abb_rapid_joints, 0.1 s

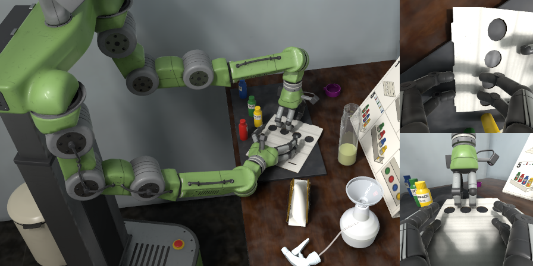R joints -28 -2 52 21 111 -50 -6, 534 231 38, 33 93 -16, 94 -33 0, 100, tips 18 -58 146, 18 58 146, -18 58 146, -18 -59 146. L joints 18 15 57 20 47 -120 94, 564 325 11, -4 -13 -99, -33 -93 13, 38, tips 18 27 131, 18 -27 130, -18 -27 130, -18 27 131. Torso joints 626. Base. Camera 675 -1067 1358, -21 68 -70, 98 19 -11
T_ROB_R: MoveAbsJ [-27.7,-2.4,51.7,21.4,110.6,-49.7,-5.7], vmax, fine, tool0;
T_ROB_R: g_MoveTo 99.8;
T_ROB_R: Set_thumb [18.4,-57.7,146.2];
T_ROB_R: Set_index [18.4,58.1,146.4];
T_ROB_R: Set_middle [-18.4,57.7,146.4];
T_ROB_R: Set_ring [-18.4,-58.9,146.1];
T_ROB_L: MoveAbsJ [17.9,14.8,57.3,20.3,47.0,-119.7,93.7], vmax, fine, tool0;
T_ROB_L: g_MoveTo 38.5;
T_ROB_L: Set_thumb [18.4,27.1,130.7];
T_ROB_L: Set_index [18.4,-27.4,130.3];
T_ROB_L: Set_middle [-18.4,-26.7,130.3];
T_ROB_L: Set_ring [-18.4,27.0,130.7];
Set_torso [626.4];
Set_base [0.0,0.0,0.0];

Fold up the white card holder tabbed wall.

T_ROB_R: MoveAbsJ [-27.9,-1.6,50.3,20.7,110.3,-49.3,-6.7], vmax, fine, tool0;
T_ROB_R: g_MoveTo 99.9;
T_ROB_R: Set_index [18.4,57.9,146.3];
T_ROB_R: Set_middle [-18.4,57.9,146.2];
T_ROB_R: Set_ring [-18.4,-57.8,146.3];
T_ROB_L: MoveAbsJ [17.1,13.9,58.0,20.4,47.2,-119.7,94.5], vmax, fine, tool0;
T_ROB_L: g_MoveTo 38.0;
T_ROB_L: Set_index [18.4,-26.9,130.6];
T_ROB_L: Set_middle [-18.4,-27.1,130.7];
T_ROB_L: Set_ring [-18.4,27.2,130.9];
Set_torso [625.2];
